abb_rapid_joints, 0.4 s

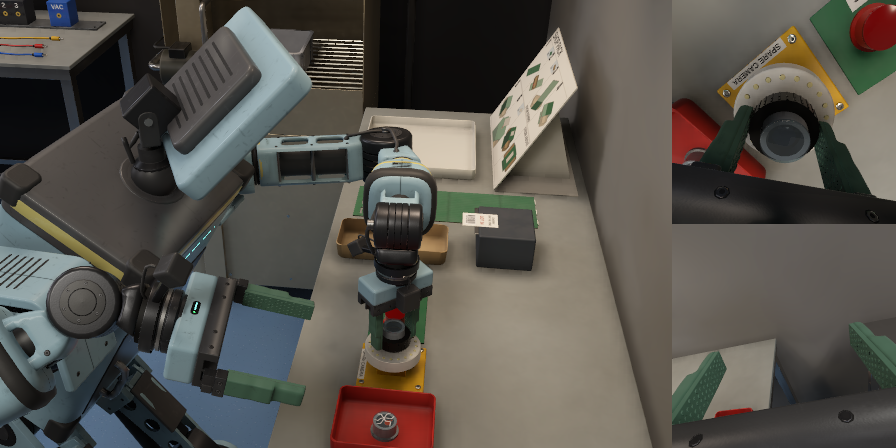R joints 35 99 33 129 -99 47 43, 490 -328 379, 92 29 -26, 28 -96 -6, 110. L joints 122 26 -83 102 -87 97 -144, 484 83 75, 0 0 -100, 65 76 0, 55. Torso joints 359. Camera 731 -885 896, -29 80 -52, 94 33 -1
T_ROB_R: MoveAbsJ [34.9,99.4,33.5,128.7,-98.6,47.2,43.4], vmax, fine, tool0;
T_ROB_R: g_MoveTo 110.0;
T_ROB_L: MoveAbsJ [122.4,26.2,-83.4,102.3,-86.6,96.9,-143.9], vmax, fine, tool0;
T_ROB_L: g_MoveTo 54.9;
Set_torso [359.3];

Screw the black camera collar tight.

T_ROB_R: MoveAbsJ [34.8,99.5,33.4,128.7,-98.6,47.1,43.5], vmax, fine, tool0;
T_ROB_L: MoveAbsJ [122.2,26.3,-83.3,102.4,-86.7,96.9,-147.1], vmax, fine, tool0;
T_ROB_L: g_MoveTo 45.0;
